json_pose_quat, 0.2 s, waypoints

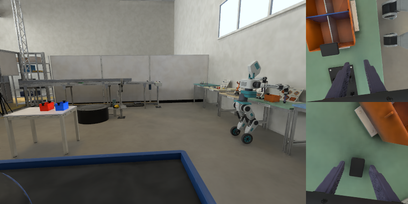R 588 -224 46, 0 0 -100, 66 75 0, 63. L 428 120 182, 0 0 -100, -100 -3 0, 36. Base. Camera -1950 -2941 596, 5 98 -19, 100 -5 -1
{"right": {"position": [0.588, -0.224, 0.046], "rotation": [0.000, -0.354, -0.935, 0.000], "gripper": 0.063}, "left": {"position": [0.428, 0.120, 0.182], "rotation": [0.001, -0.718, 0.696, 0.000], "gripper": 0.036}, "base": [0.000, 0.000, 0.000]}

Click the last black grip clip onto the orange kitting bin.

{"right": {"position": [0.588, -0.224, 0.037], "rotation": [0.000, -0.356, -0.934, 0.000], "gripper": 0.056}, "left": {"position": [0.427, 0.120, 0.183]}}
